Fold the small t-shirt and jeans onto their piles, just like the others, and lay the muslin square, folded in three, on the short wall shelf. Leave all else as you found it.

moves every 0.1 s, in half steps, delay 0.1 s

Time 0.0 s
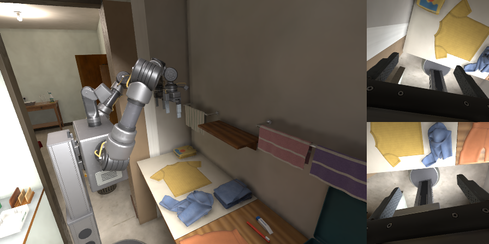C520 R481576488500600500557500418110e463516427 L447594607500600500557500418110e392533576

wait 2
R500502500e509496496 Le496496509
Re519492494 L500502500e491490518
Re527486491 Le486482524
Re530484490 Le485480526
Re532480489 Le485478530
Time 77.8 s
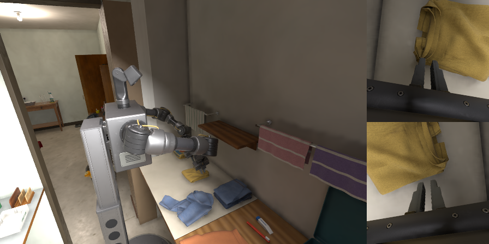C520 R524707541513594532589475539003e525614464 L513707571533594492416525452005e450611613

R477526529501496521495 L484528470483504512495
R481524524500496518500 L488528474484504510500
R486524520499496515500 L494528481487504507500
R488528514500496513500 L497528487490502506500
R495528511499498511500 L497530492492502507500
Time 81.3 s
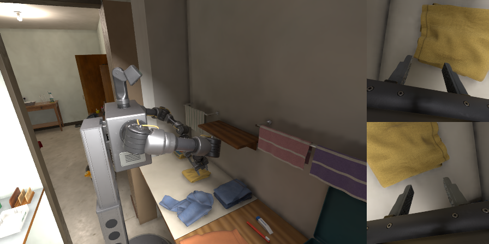C520 R525702535521592533587467537060e529612458 L514703571539592498419533452060e449610614

hold
R499494484499504502500 L496498496503500499503
R499488470498510504500 L491498491505500498500
R501480453498514504500 L488498487507498499500
R501476445497516505500 L487500485509498500493e517500488
R502474434497518505500 L487500482512498499500e521502484
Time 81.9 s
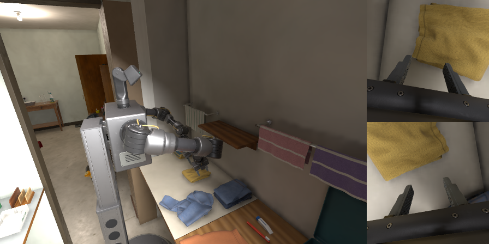C520 R525699527521593530591470530060e532611452 L512702569540592502420536452063e450610613

R502472429496520507500 L486500479512500499492e522502482
R501468427496522507500 L482500478512500499500
R499466426496522509500e521474454 L482500478512498499500
R498468428496522507500e519472458 L482500478511498496500
R498472428496522507500 L485500477511498496500
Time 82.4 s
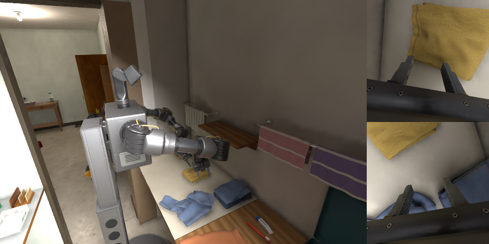C520 R525691509521595524596476513060e537606441 L508702564541590512421542455055e456611608

R497476429495522506500 L483500476511500496500
R493478429494522508500e514468467 L485502472509500496500
R491480428494522508500e514456471 L483506471509500496500
R488478425494524508500e515442474 L482510469509500496500
R488478425494524508500e510446476 L481512466509500496500
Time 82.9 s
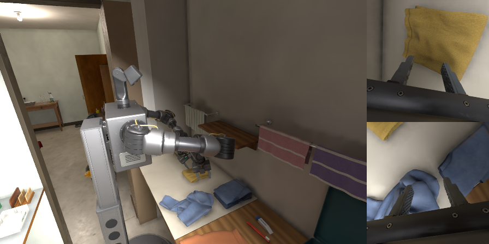C520 R523686492519597517598482495060e540597432 L504703557545588519423548459055e461615601

R489478428494522508500e508456470 L481514466507500495500
R490480435495520506500e507460472 L485514468507500495500
R489480441495520506500e506456479 L486514470507500495500
R490482453496516504500e505462485 L487510476e522516455
R493486465496512504500 L490508484504498497500e522506464
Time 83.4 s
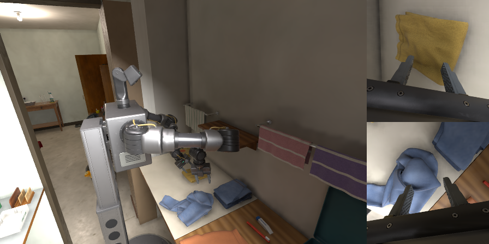C520 R521681476516598510597486479060e542586426 L500706549548585523425553462055e465622591

R496494480 L496504491
hold
hold
hold
hold
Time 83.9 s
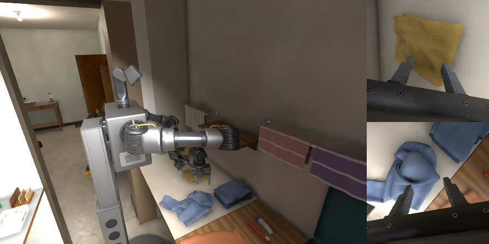C520 R520680474515599508596487477060e542585424 L499707548549584524425554462055e467622588

L500500500
Re500498500 Le497494501
Re500498500 L500502500e495486502
Re498496499 Le492480503
R498502499e498496499 Le492476503
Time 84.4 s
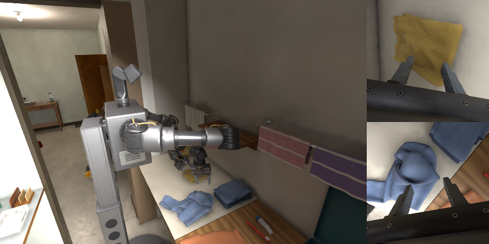C520 R520680474515599508596487477060e542585425 L499707548548584525425554462055e467620588

Re496494498 Le493470501
Re496494498 Le496464498
Re495492497 Le499462493
Re495492497 Le503462490
Re495492497 Le504464488
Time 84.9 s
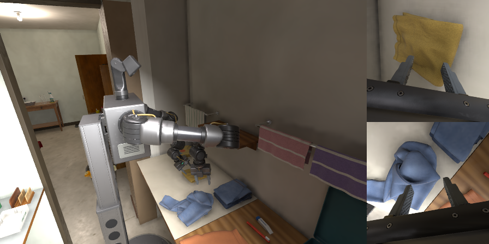C520 R520680474515599508596487477060e541583424 L499707548548584525425554462055e466612587

Re495492497 Le502466487
Re495492497 L500498500e502472487
R500498500e495492497 Le501476489
Re496494498
L500496500
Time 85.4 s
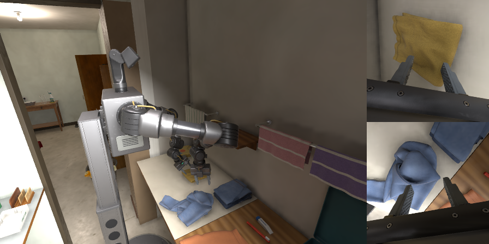C520 R520680474515599508596487477060e540581424 L499707548548584525425554462055e466606584

L499498502
R500498500
hold
hold
hold
L499500497e484510510
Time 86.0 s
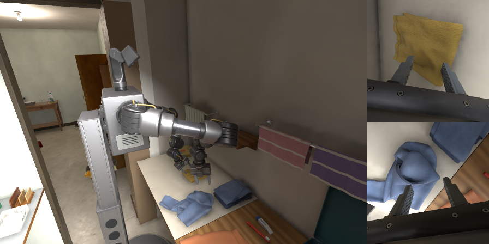C520 R520680474515599508596487477060e540581424 L499707548548584524425554462055e466606585

Le454532529
Le429550539
Le420556540
Le422552530
Le424550522
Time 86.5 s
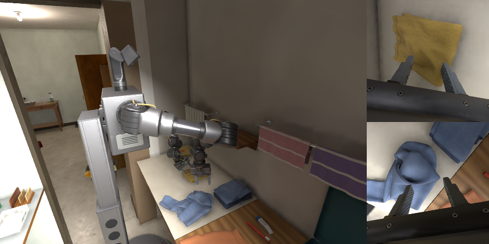C520 R520680474515599508596487477060e540580424 L499707548548584525425554462055e451616592

Le426546514
Le429544507
L500498500e433542500
Le437540496
Le441538488
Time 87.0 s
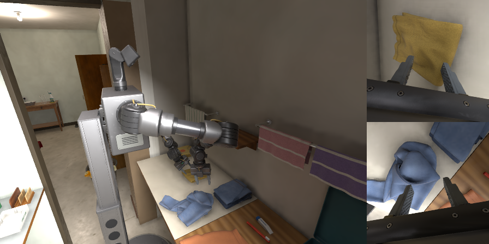C520 R520680474515599508596487477060e540580424 L499707548548584525425554462055e434628593

Le442538482
Le445538475
Le448538470
Le450538462
Le451538455
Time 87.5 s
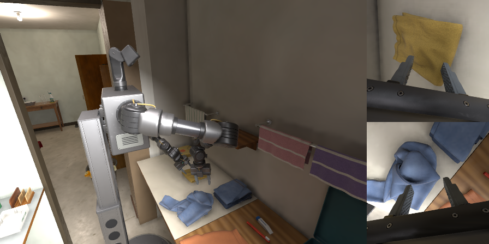C520 R520680474515599508596487477060e540580424 L499707548548584524425554461055e419638586

Le454538448
Le455538442
Le457536434
Le466528438
L501500498
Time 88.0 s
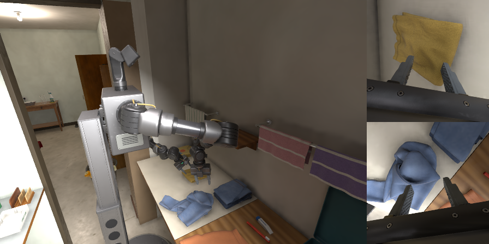C520 R520680474515599508596487477060e540580424 L499707548548584524425554461055e408646572

hold
hold
L501504498498500504500
L497508496495500511500
L496514494492500516500
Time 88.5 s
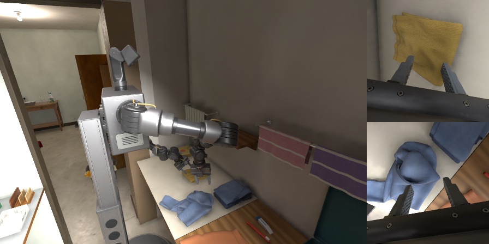C520 R520680474515599508596487477060e540580424 L499708548546586523424551461055e407647569

L496516494489500521500
L494518495488502523500
L492518494488502525500
L492522494488500525500
L492522494490500524500
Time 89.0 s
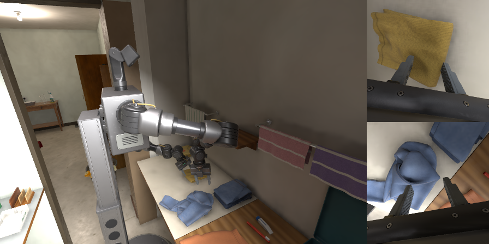C520 R520680474515599508596487477060e540580424 L498712547528595514415532457055e407651556

L493522496492500521500
L495520497492500516500
L496524498495500511500
L498526499496500507500
L500524500497500505500
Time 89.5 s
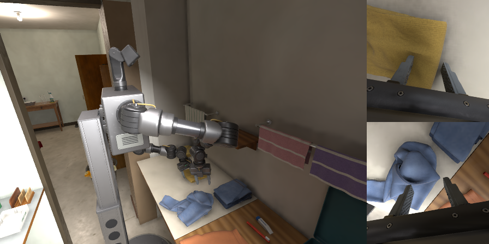C520 R520680474515599508596487477060e540580424 L496718546516598509412518456055e411651549

L500518500498500504503
L500510500
L501506503501500498493
L503502504502500496500
L503502504503500495482
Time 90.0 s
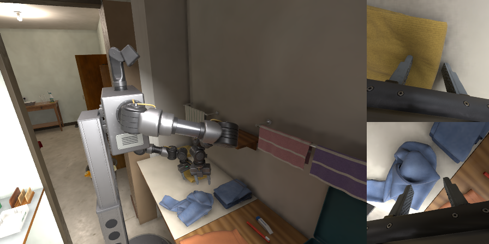C520 R520680473515598508596487477060e540580424 L497720546516598508412518456051e412651548

L506504505504500493500
L507504504504500491490
L505502503504500491490
L505502503505500489490
L505502503505500489500
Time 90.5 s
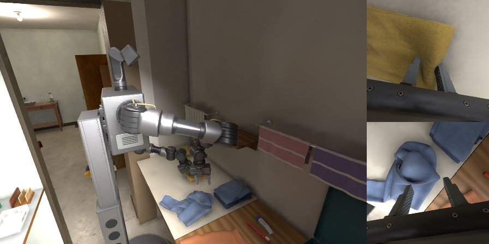C520 R520680473515598508596487477060e540580424 L498721547523597512413526457025e411651552

L505502503505500489490
L507502504505500489500
L507502504505500489492
L507502504505500489500e494500508
L504504504504500491495
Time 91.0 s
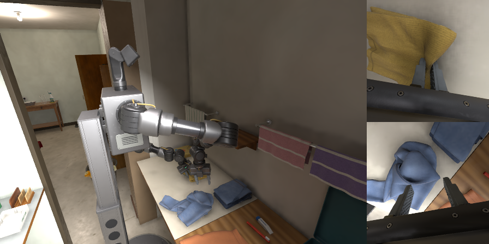C520 R520680473515598508596487477060e540580424 L500720548532593516416536458010e409650555

L505506503504500491495
L504506504504500493495
L504506504503500495495
hold
hold
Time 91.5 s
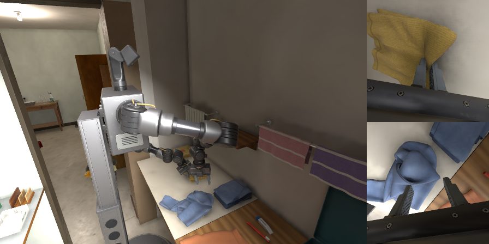C520 R520680473515598508596487477060e540580424 L501720548537591518418541459008e408650557

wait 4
L501498507
L502488510501500498500
L506480514
L509472513502498496500
L512464513
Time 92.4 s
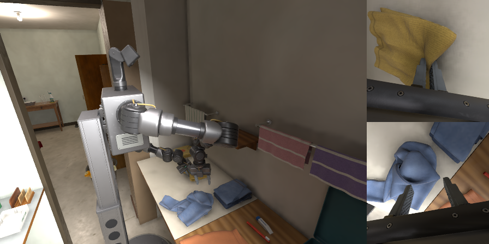C520 R520680474515599508596487477060e540580424 L501717550538591519419542460008e408650559

L512458513502500496500
L510454516503500495500
L509454518503500495500
L510454516503500495500
L513452518
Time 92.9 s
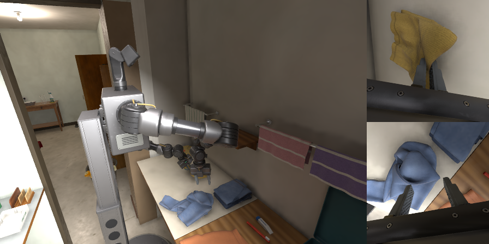C520 R520680474515599508596487477060e540580424 L504707553541589520420545460008e408649563

L513452520504500497500
L512454521502500496500
L510456521502500496500
L507458521502500496500
L504458522502498496500
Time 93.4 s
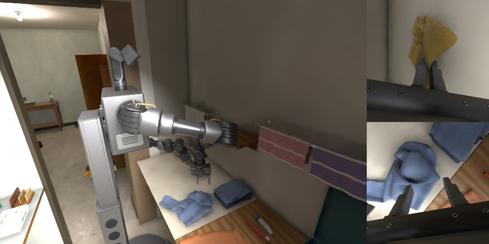C520 R520680474515599508596487477060e540580424 L507696558543588522422548461008e408648567

L502458528500496496500
L497456532496492496500
L496454536494488495500
L493454541494484495500
L491454545495482493500
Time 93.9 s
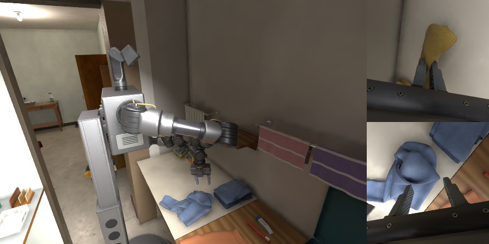C520 R520680474515599508596487477060e540580424 L506685566545587522426549455008e406649566

L493456546493482492500
L494458544491482491500
L491464540492482494500
L491466536494482495500
L492474530496486496500
